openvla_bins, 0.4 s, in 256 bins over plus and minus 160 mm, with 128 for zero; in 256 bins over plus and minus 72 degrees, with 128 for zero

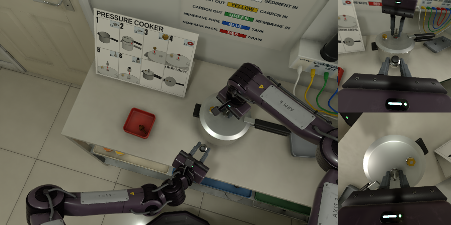R 218 -2 1001, -1 35 94, -66 -71 26, 23. L 120 129 952, 52 -55 66, 82 53 -20, 28. Camera 1912, 0 -35 -94

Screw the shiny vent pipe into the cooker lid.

128 128 128 128 138 155 1 128 128 128 128 128 128 46
